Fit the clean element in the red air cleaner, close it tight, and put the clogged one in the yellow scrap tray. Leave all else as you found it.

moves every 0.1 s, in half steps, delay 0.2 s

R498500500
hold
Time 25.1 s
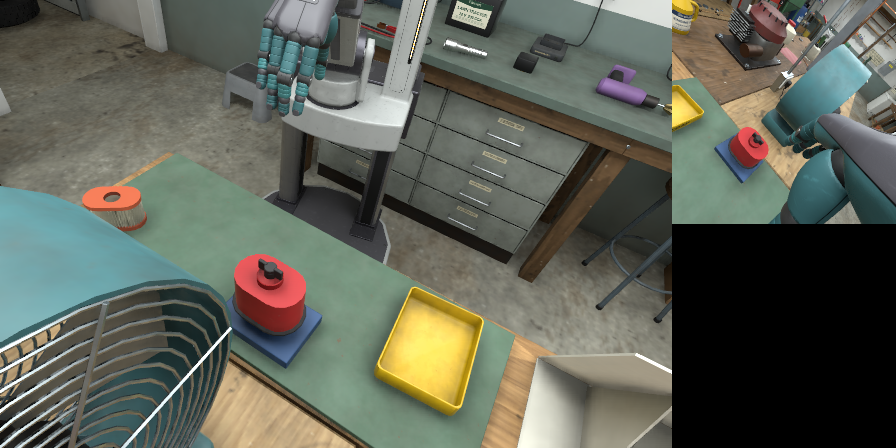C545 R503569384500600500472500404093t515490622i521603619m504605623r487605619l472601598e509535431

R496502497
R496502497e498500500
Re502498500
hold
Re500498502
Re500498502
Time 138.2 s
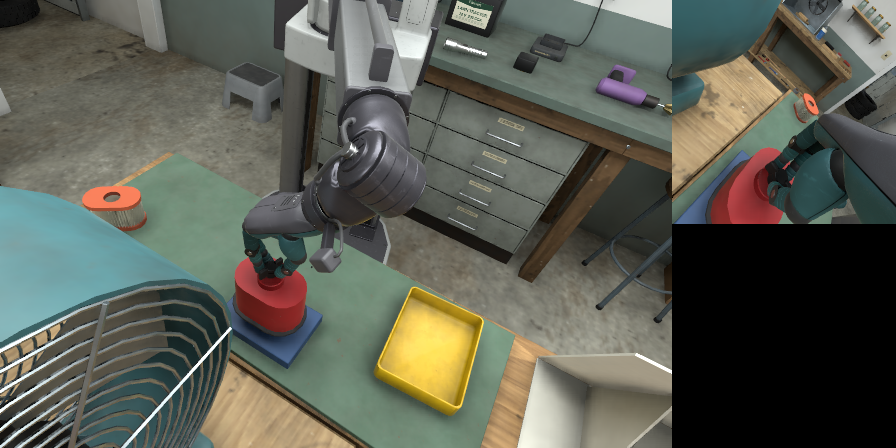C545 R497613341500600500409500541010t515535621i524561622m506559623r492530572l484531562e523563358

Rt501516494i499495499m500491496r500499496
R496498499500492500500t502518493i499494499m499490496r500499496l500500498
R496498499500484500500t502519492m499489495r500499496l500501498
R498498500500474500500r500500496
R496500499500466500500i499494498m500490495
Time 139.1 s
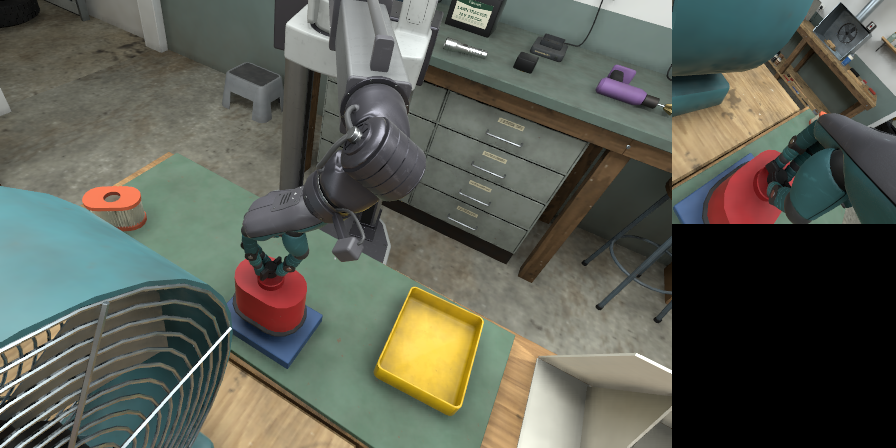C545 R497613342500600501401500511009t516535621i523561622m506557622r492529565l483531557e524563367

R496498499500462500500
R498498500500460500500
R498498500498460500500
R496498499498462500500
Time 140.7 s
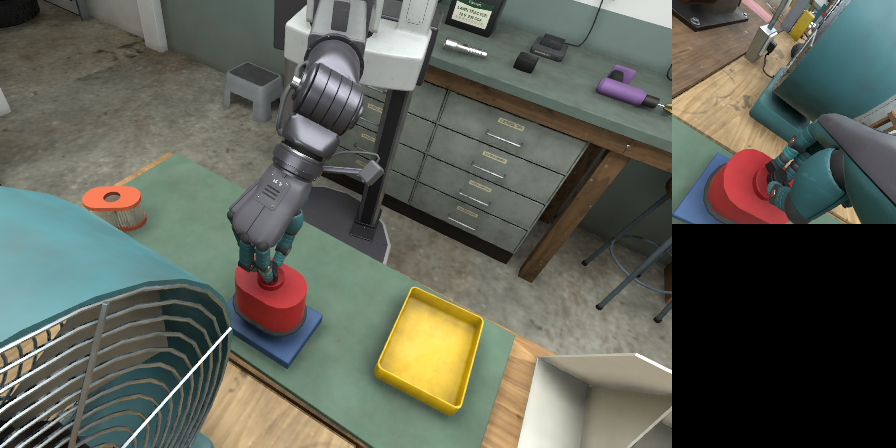C545 R496613342500600500447500415009t516535621i523562622m506557622r493529564l483531556e510563392

R496494499498462498500
R496496499500462500500
R496496499500462500500
R498496500500460498500
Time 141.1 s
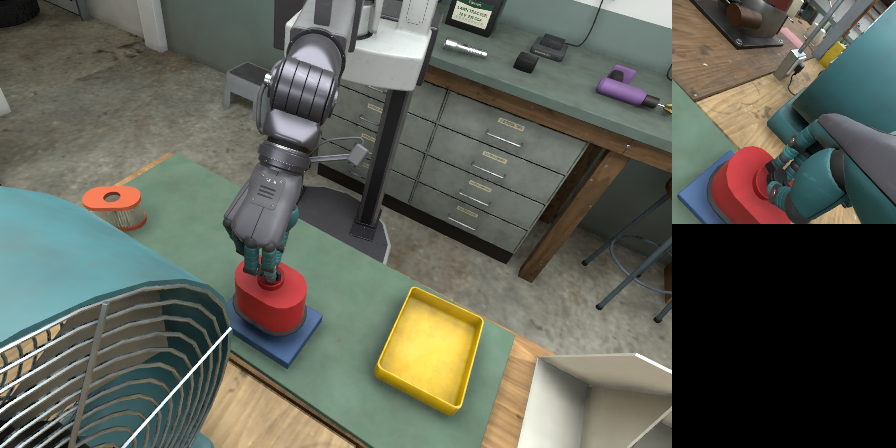C545 R496613342500600500472500404009t516535621i523562622m506557622r493529564l483531556e503563394

R498496498498460498500
R498496498498462498500
R498496498500462498500
R498496500500462498500
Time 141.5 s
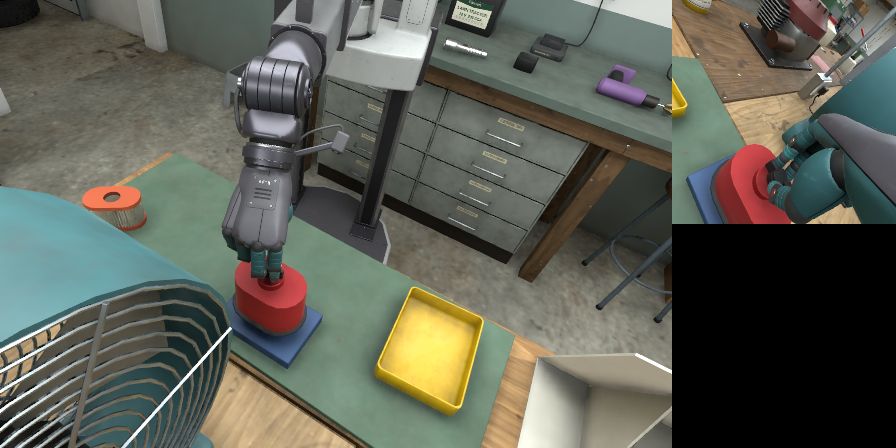C545 R496613342500600500500500400009t516536621i523562622m506558622r493529564l483531556e497563394

R498496500500462500500
R498496498500460500500
R498496498500460498500
R498496500500462498500
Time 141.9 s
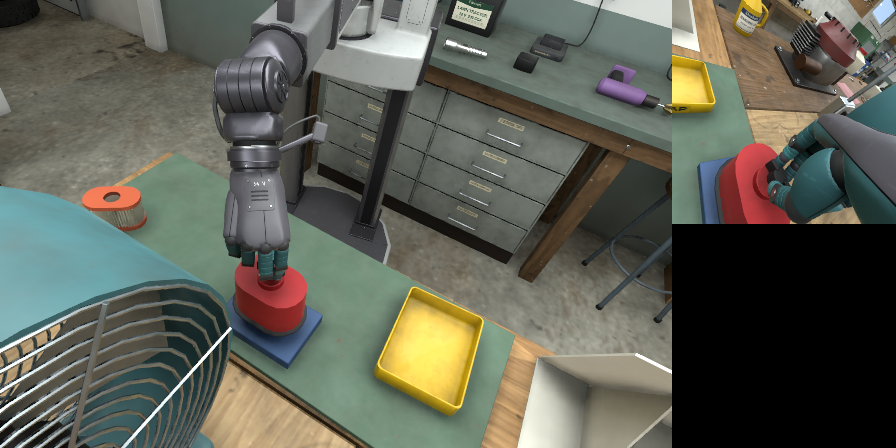C545 R496613342499600500528500404009t516536621i523562622m506558622r493529564l483531556e490563392

R498496500500462498500
R498496498500462498500
R498496498500462498500t498518493i499490498m500490496
R498496498500462500500
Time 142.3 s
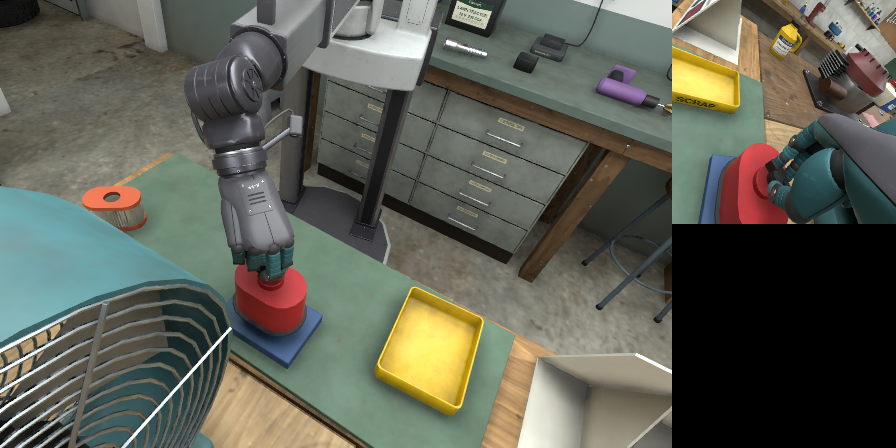C545 R496613341500600500553500415009t516536621i523562622m506558622r493529564l483531556e484563387

R500494500500462500500
R498494500500462498500
R498496500502460498500
R498496500502460500500
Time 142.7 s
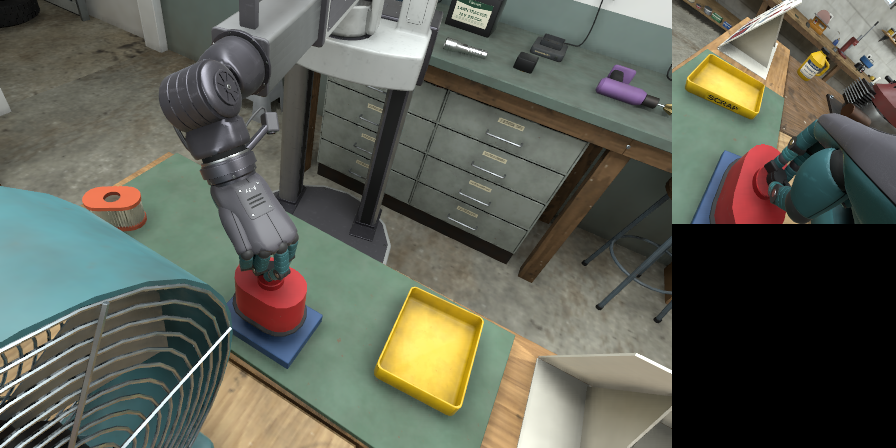C545 R496612341500600499574500433009t514536622i524561623m506558623r493529564l483531556e479563382

R498496500500462500500
R498496500500464498500
R498496500500470498500
R498496500500478500500
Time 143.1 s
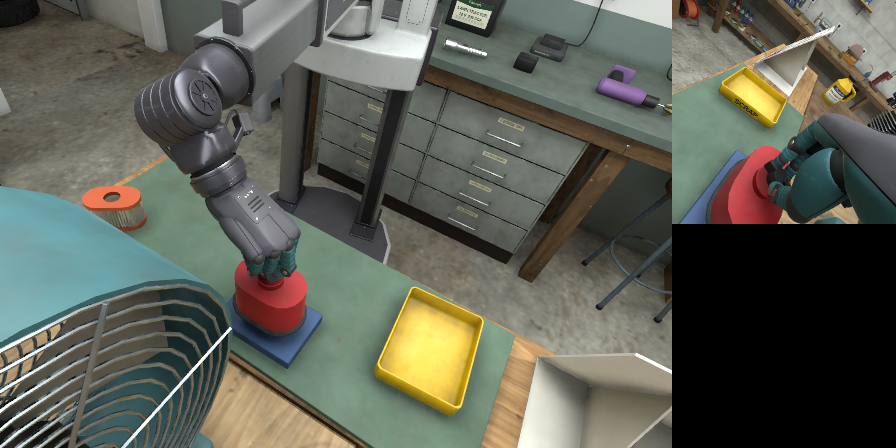C545 R496612341500600500590500456009t514536622i524562623m506558623r493529564l483531556e476563374

R498496500500488500500t501518492
hold
hold
Rt500513495i498493498m499492496
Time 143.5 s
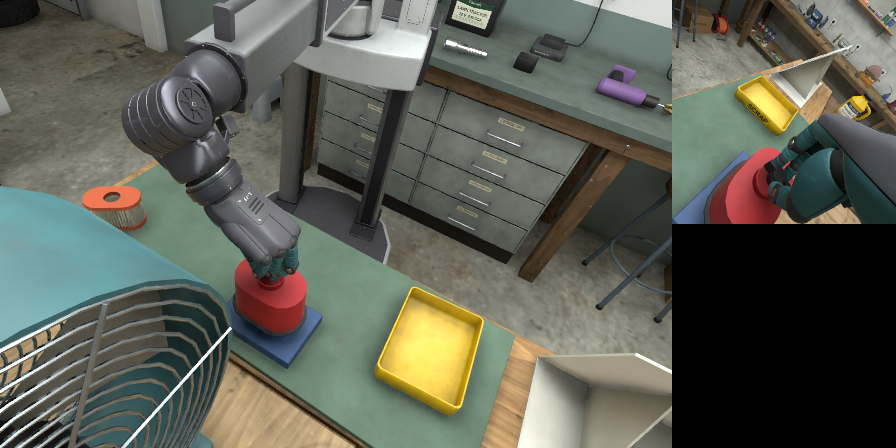C545 R496612341500600500594499465009t515536622i524562623m506558623r493529564l483531556e475563371

Rt500505499i499498500m500497499r500500499
Rt500499500i500501500m500501500r500500501
Rr499500500
Rt500499500r500500499
Ri500501500m500500499r500500499
Rt500497499i500505500m500502499
Rt500493499i500508499m500509499r500500503l500499503
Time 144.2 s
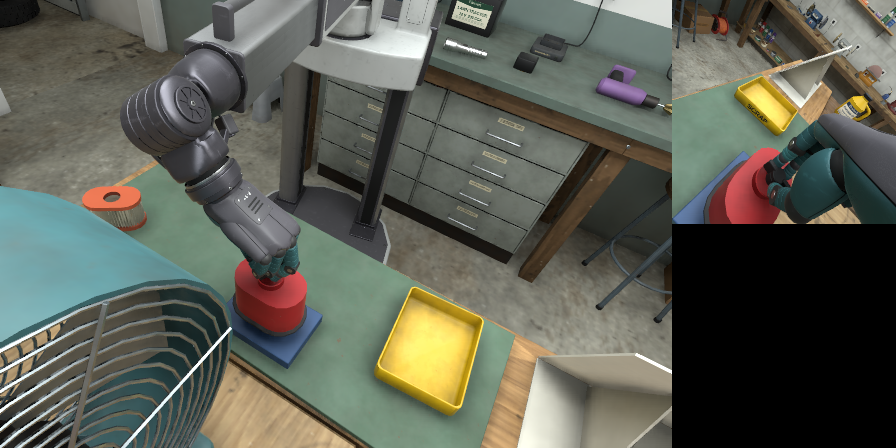C545 R496612341500600500594499465013t515534622i524564623m506561624r493529564l483531556e475563371

Rt500490500i500510500m500513499r499500503l499500509
Rt500488501i500511500m500513500r499501509l499500507
Rt500488500i500511500m500511500l500500507
Rt500488500i500511500m500509500r499501504l500502507
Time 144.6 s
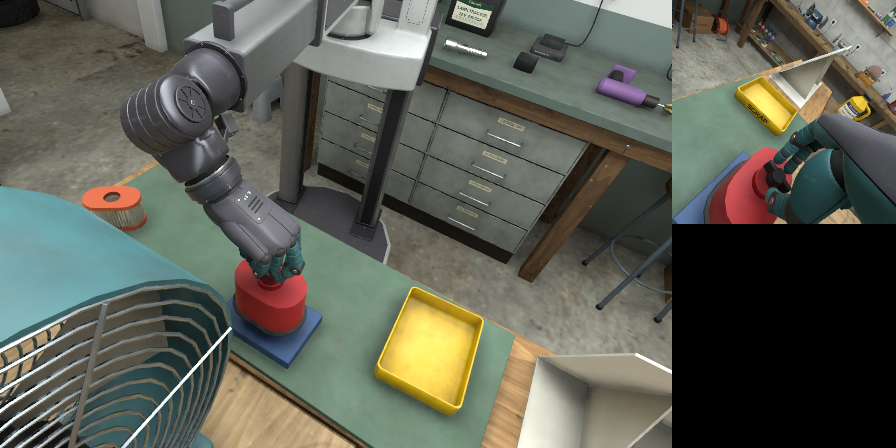C545 R496612341500600500594499465034t515525622i524574623m506573623r492529569l482530562e475563371

Rm500507500r499501503
Rr500501503
R500500500500502500500i499500500r500501503
R500502500502512500500i500498500r500501502l501501502
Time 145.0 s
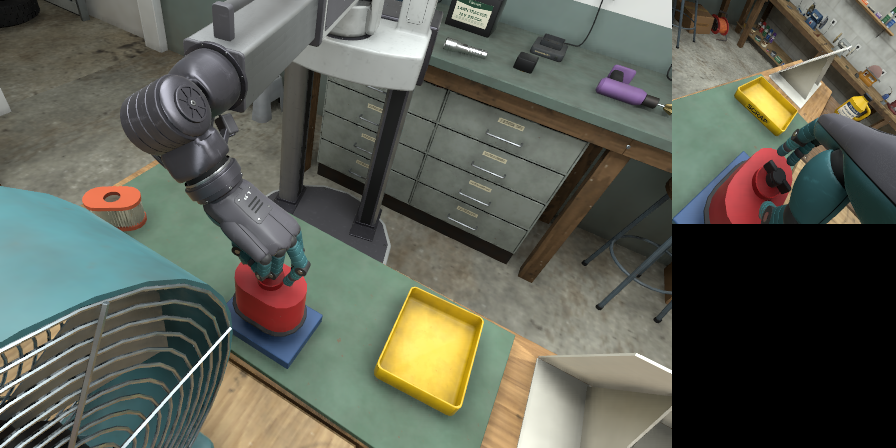C545 R496612341500600500594499465055t515514622i524585623m506582623r491531576l482532568e475563371

R500506502502524500500
R500504502500542500500
R500500502500558500500i500499500l500500501
R500498502500566500500
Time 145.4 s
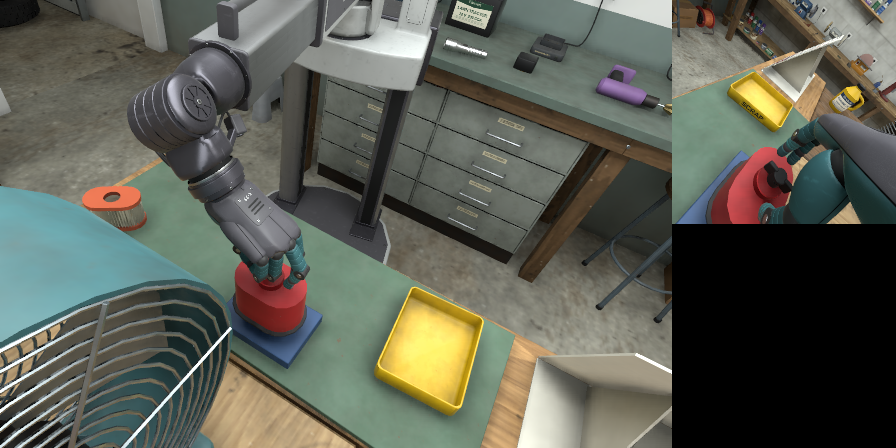C545 R496613341500600501586500450055t515513622i524583623m506583623r491532578l482533570e477563376

R498500500498568500500
R498500500498568502500
R498500500500566502500
R500498500500566500500
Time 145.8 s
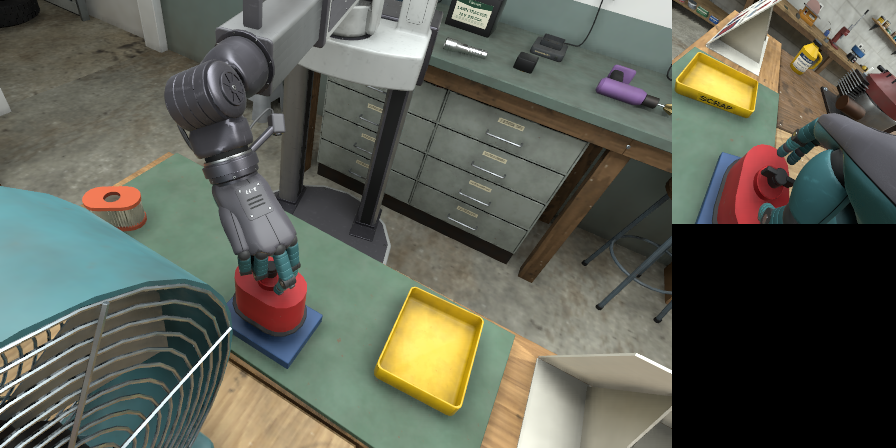C545 R496613341501600500553500415055t515513622i524582623m506583623r491532578l482532570e484563387

R500498500500568500500
R498498500498568502500
R498500500500566502500
R500500500500566502500
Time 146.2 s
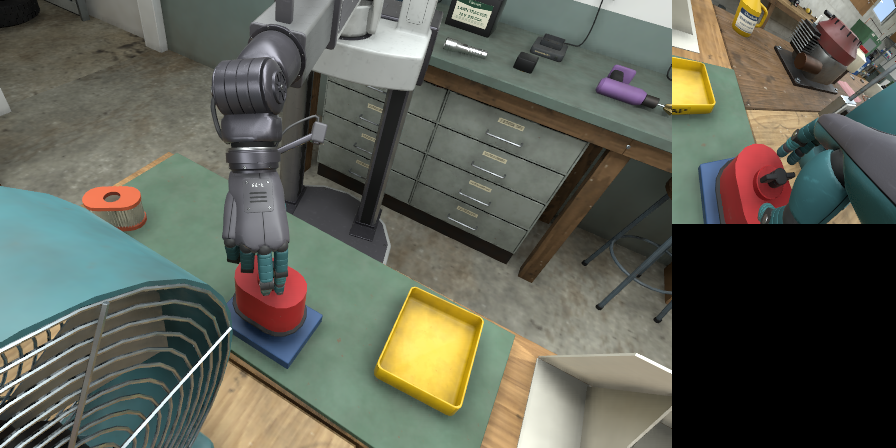C545 R496613341501600500508500400055t515513622i524582623m506583623r491532578l482532570e494563393

R500500500500568502500
R498498498500568502500
R496500497500568502500
R498500498500568502500
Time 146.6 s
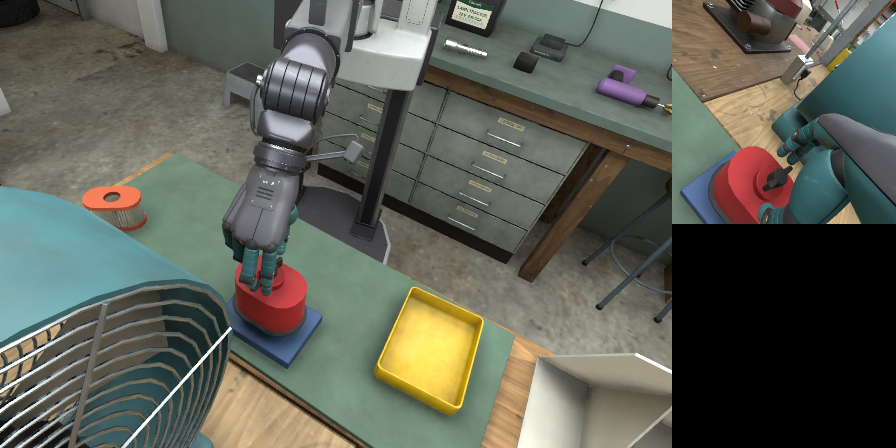C545 R496613342501600500461500408055t515513622i524582623m506583623r491532578l482532570e506563393

R500500500502568502500
R498500500502568500500
R498500500502566500500
R498500500502566502500
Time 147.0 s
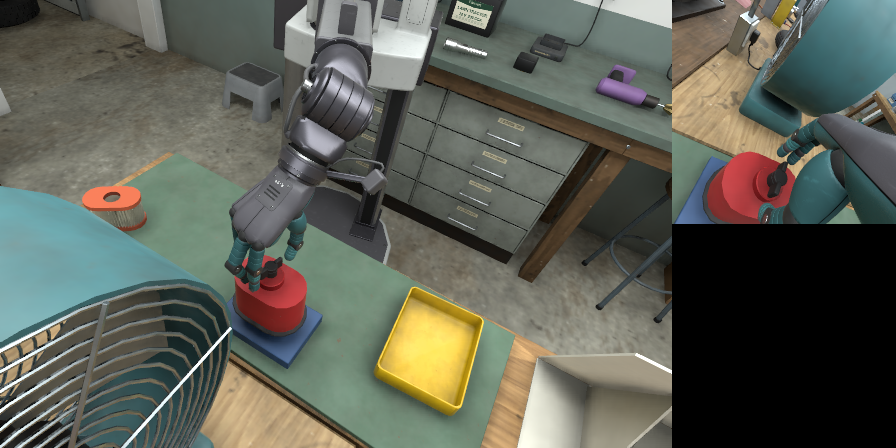C545 R496613341501600500422500437055t515513622i524582623m506583623r491532578l482532570e516563387

R498498500502568502500
R498498500502568500500
R498500498502568500500
R498500498502568500500
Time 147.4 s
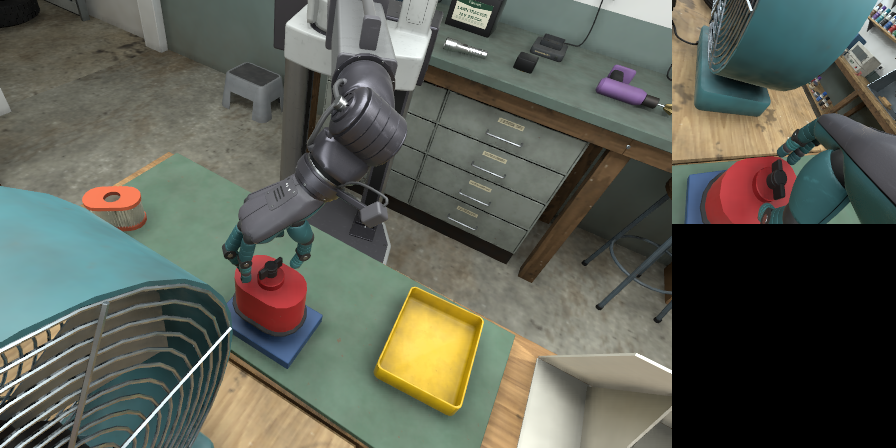C545 R496613342500600500402500481055t515513622i524582623m506583623r491532578l482532570e522563376

R498500500502566500500
R498498500502556500500
R498500500502542500500
R498500500502530500500
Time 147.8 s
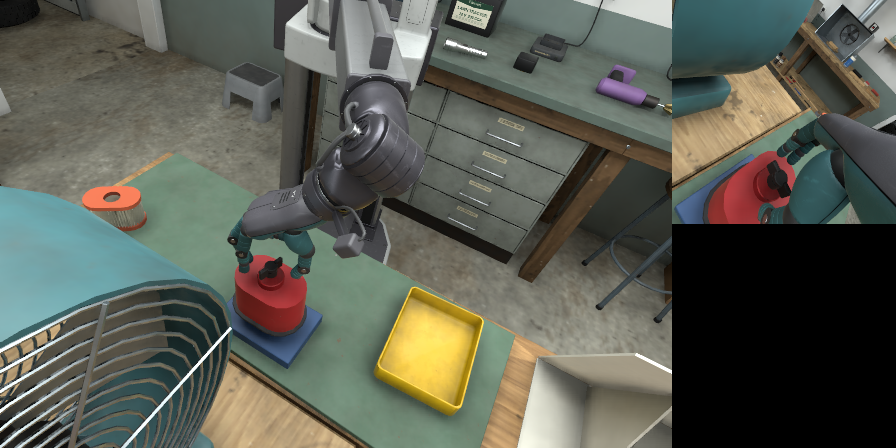C545 R497613341500600499403500526055t515513622i524582623m506583623r491532578l482532570e523563363

R498500500502520500500
hold
R498498500500504498500
hold
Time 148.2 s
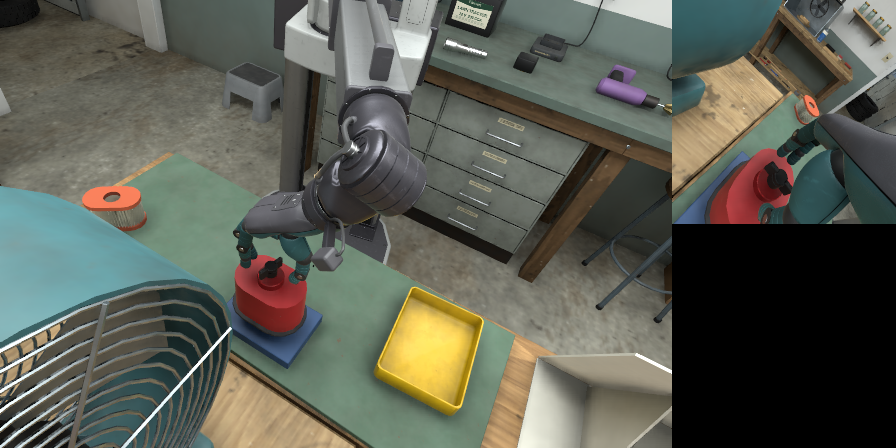C545 R497613341500600500408500540055t515513622i524582623m506583623r491532578l482532570e523563359

hold
Rt500501500i500501500m500498500
Rt500505500i500497500m500495500
Ri500498500
Rm500495500
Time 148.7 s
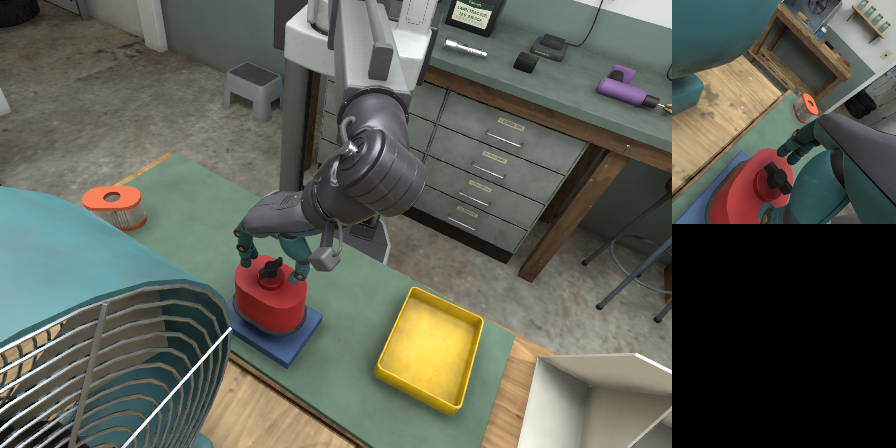C545 R497613341500600500409500541053t515514622i524582623m506581623r491532578l482532570e523563358

Ri500498500m500495500
Rm500495500
Rt500501500m500495500
Rt500502500i500498500m500495500
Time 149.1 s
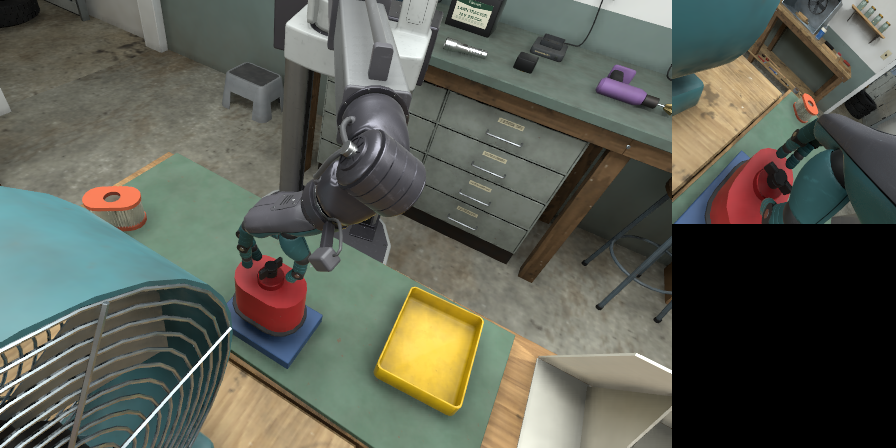C545 R497613341500600500409500541044t515518622i524579623m506574623r491532578l482532570e523563358

Rt500502500i500498500m500495500
Rt500504500m500495500
Rt500504500i500495500m500495500
Rt500504500i500493500m500495500
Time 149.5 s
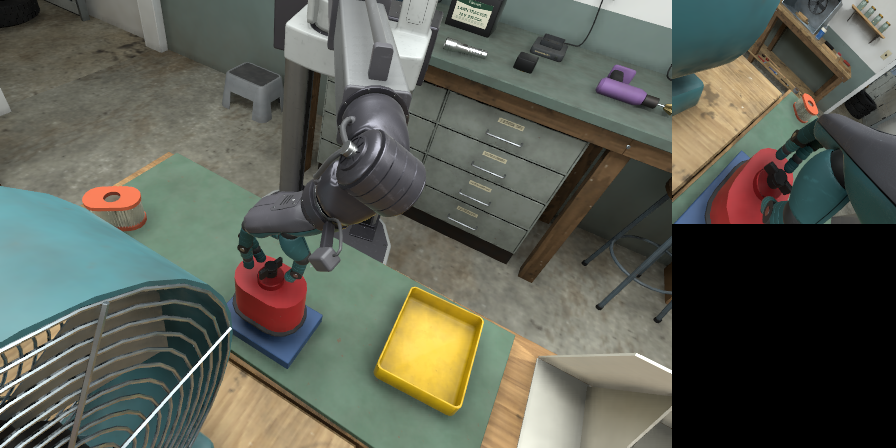C545 R497613341500600500409500541038t515520622i524578623m506568623r491532578l482532570e523563358

Rt500504500i500492500m500495500
Rt500504500i500492500m500495500
Rt500505500i500492500m500495500
Rt500505500i500492499m500495500
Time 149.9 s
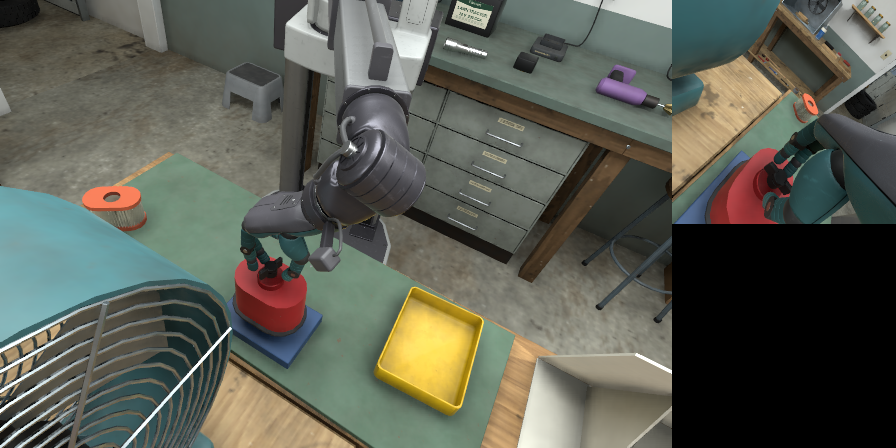C545 R497613341500600500409500541026t515525622i524569623m506562623r491532578l482532570e523563358

Rt500505500i500493499m500495500
Rt500505500i500495499m500500499
Rt500505500
Rt500505500i500502501
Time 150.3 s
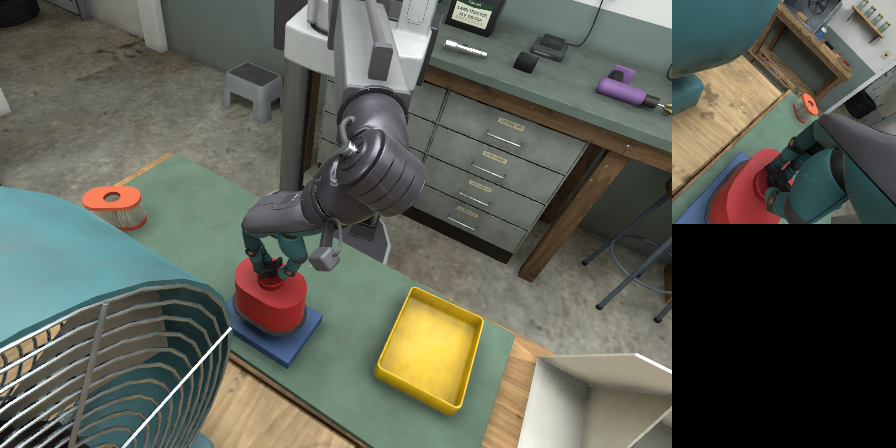C545 R497613341500600500409500541015t515530622i524561623m506559624r491532578l482532570e523563358

R498500500t500505500
Rt500505498i499500500m500497499
Rt501512495i499495499m500493498r500499496l501499497
Rt501514494i499493498m499492497l502499496
Rt501508497i499497499m500495498r500499496
Rt501509496i499496499m500495498r500499496l502500496
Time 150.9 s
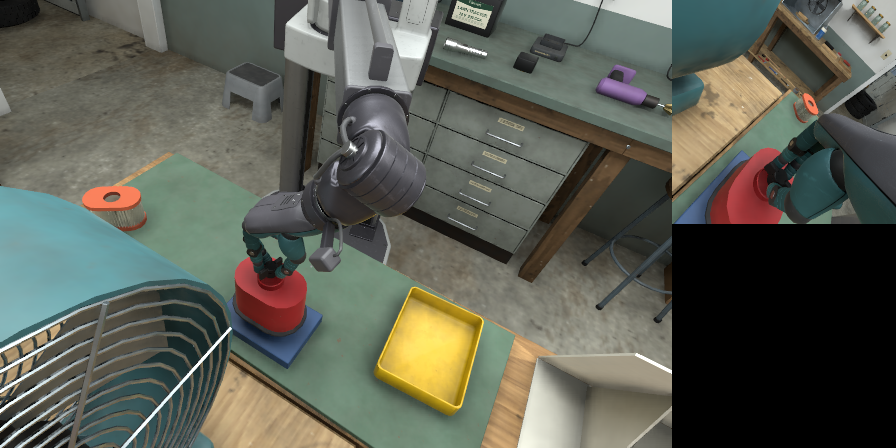C545 R497613341500600500409500541011t515535622i524561623m506559622r491531576l482532569e523563358

Rt501512496m500494498r500499496l502500496
Rt501513495i499495499m499493497r500499496
Rt501514495i499494499r500499496l501499496
Rt501515495m500492497r500499496l500499496
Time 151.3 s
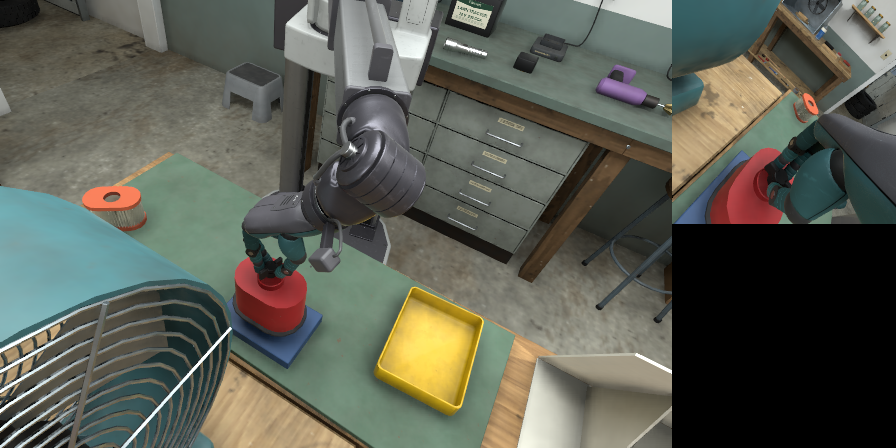C545 R497613341500600500409500541010t515534621i523561622m506559622r492530572l483531563e523563358

Rt501515494i499493498r500499496
Rt501516494r500499496l500500498
Rr500500496l500501498
Rt501517493m499492496r500500496
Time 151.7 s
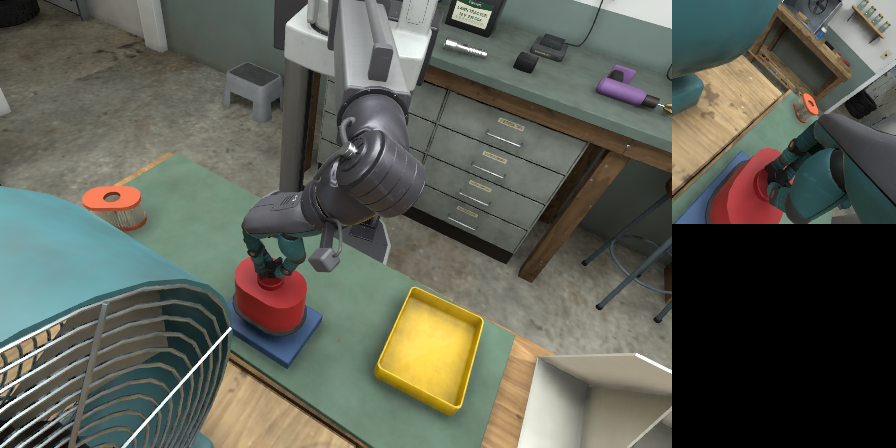C545 R497613341500600500409500541010t515534622i523560622m507558623r492529568l483530559e523563358

hold
Rr500500497
Rt501518493
R496498501500496500500i499493498m500491496
R496496501500488500500t502519492
R496496499500478500500t502520492i499492498
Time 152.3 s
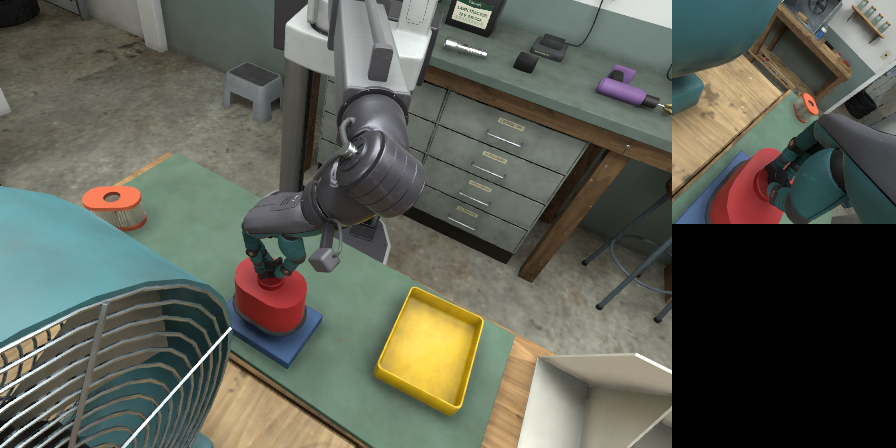C545 R497613341500600500409500541009t515535622i523560622m506558622r492529564l483531557e523563359

R496496499500468500500m499491496
R498496502500464500500
R498498502498462500500
R496498499498462500500
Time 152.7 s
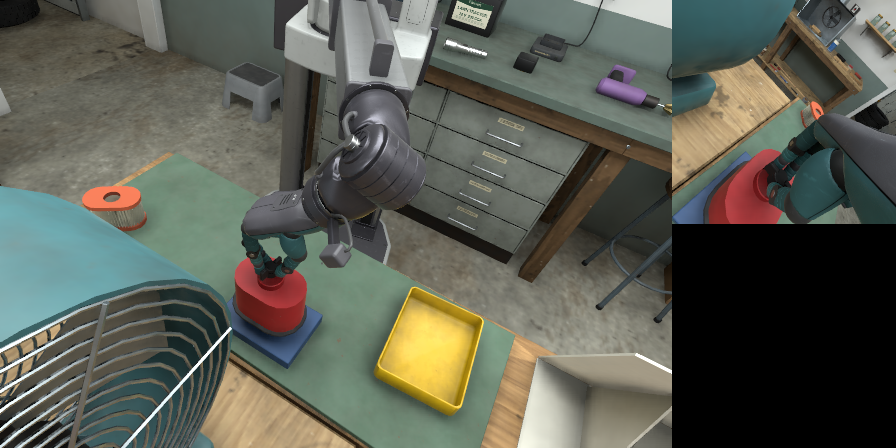C545 R497613342500600501403500524009t516534622i524560622m506558622r492529564l483531557e524563364

R496496499500460500500
R498496502500460500500
R498496502498462500500
R496496501498462500500
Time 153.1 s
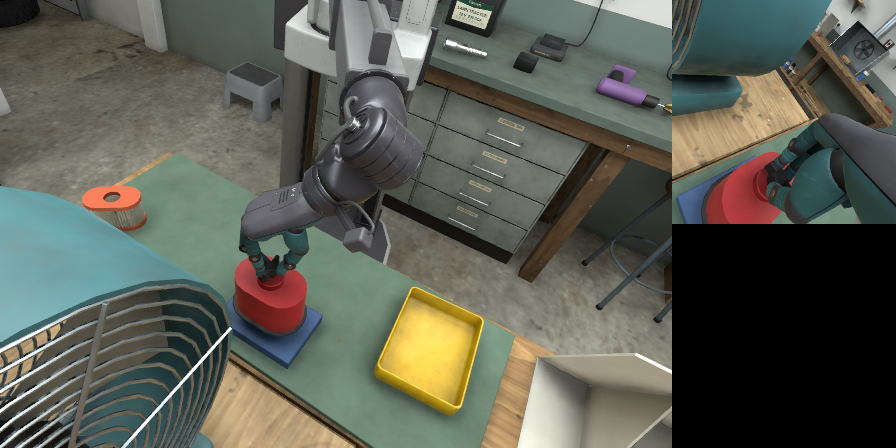C545 R497613342500600501400500496009t516534622i524560622m506557622r492529564l483531557e523563372

R496496499500462500500
R496496499500462500500
R498496500498462500500
R498496502498460500500
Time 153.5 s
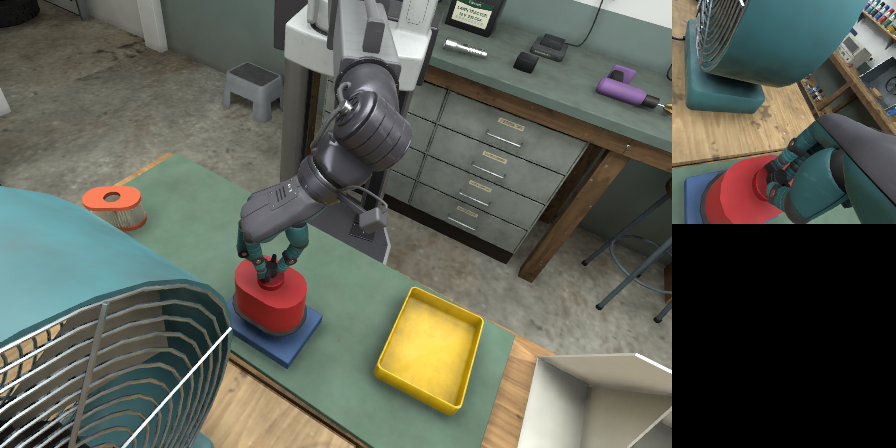C545 R497613342500600501405500469009t516534622i524560622m506557622r492529564l483531557e521563379

R496496499500460500500t500520491
R496496499500462500500
R496496501498462498500
R496496501498462498500
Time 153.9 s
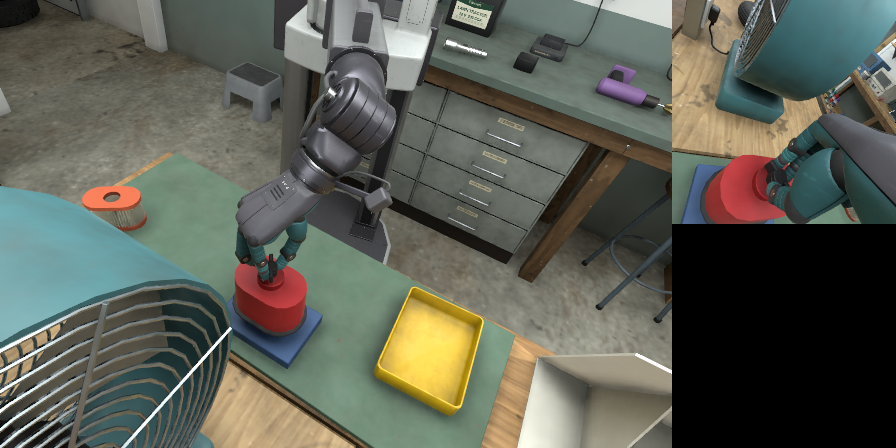C545 R496613342500600501417500444009t516535622i524560622m506557622r492529564l483531557e517563386

R496496499500462500500
R496496499500462500500
R496496499498462500500
R496496499498462498500
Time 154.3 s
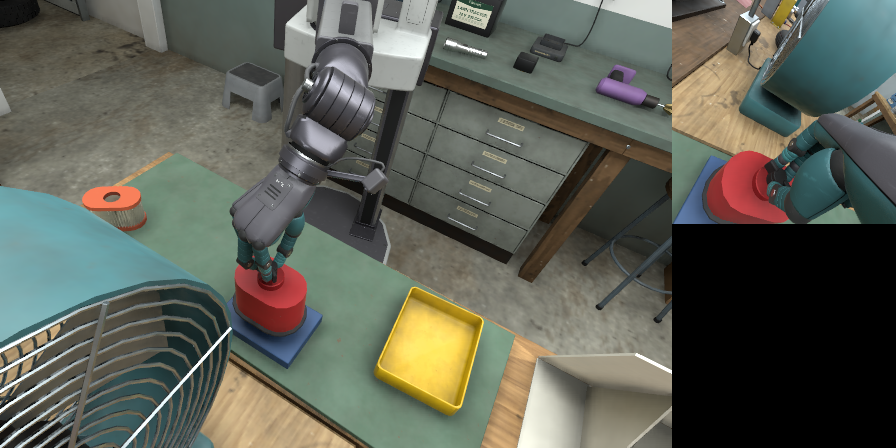C545 R496613342500600500436500424009t516535622i524561623m506557622r492529564l483531557e512563391

R496494499500462498500
R496494499500460498500
R498496500500460500500
R496494499498462500500
